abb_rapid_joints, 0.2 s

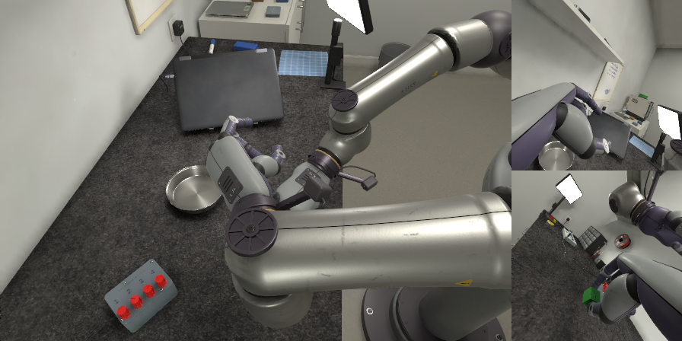R joints -36 69 58 68 19 -103, 576 308 125, 29 41 -87, 24 84 48, 0, tips 15 33 136, 24 67 138, 5 32 79, -11 28 71. L joints 21 42 54 70 73 -43, 632 261 323, 1 -93 -38, -92 15 -37, 24, tips 17 -19 137, 25 -83 138, 6 -36 99, -11 -30 88. Camera 492 614 667, 26 -62 -74, -93 -36 -2
T_ROB_R: MoveAbsJ [-35.8,68.8,57.9,67.8,18.9,-103.2], vmax, fine, tool0;
T_ROB_R: g_MoveTo 0.4;
T_ROB_R: Set_thumb [14.6,32.5,136.2];
T_ROB_R: Set_index [23.8,66.8,137.7];
T_ROB_R: Set_middle [5.5,32.0,78.6];
T_ROB_R: Set_ring [-11.0,28.1,70.7];
T_ROB_L: MoveAbsJ [20.9,41.9,53.5,69.8,73.5,-43.0], vmax, fine, tool0;
T_ROB_L: g_MoveTo 24.2;
T_ROB_L: Set_thumb [16.6,-18.8,137.0];
T_ROB_L: Set_index [25.4,-83.0,138.2];
T_ROB_L: Set_middle [5.5,-36.0,98.9];
T_ROB_L: Set_ring [-10.8,-30.2,88.3];

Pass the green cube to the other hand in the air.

T_ROB_R: MoveAbsJ [-29.8,66.3,61.9,88.2,28.4,-126.4], vmax, fine, tool0;
T_ROB_R: g_MoveTo 0.0;
T_ROB_R: Set_thumb [21.4,53.0,130.2];
T_ROB_R: Set_index [21.8,47.2,129.7];
T_ROB_R: Set_ring [-10.9,28.2,70.6];
T_ROB_L: g_MoveTo 23.6;
T_ROB_L: Set_thumb [16.7,-18.9,137.1];
T_ROB_L: Set_index [25.4,-82.3,138.5];
T_ROB_L: Set_middle [5.5,-35.8,98.9];
T_ROB_L: Set_ring [-10.9,-30.0,88.3];
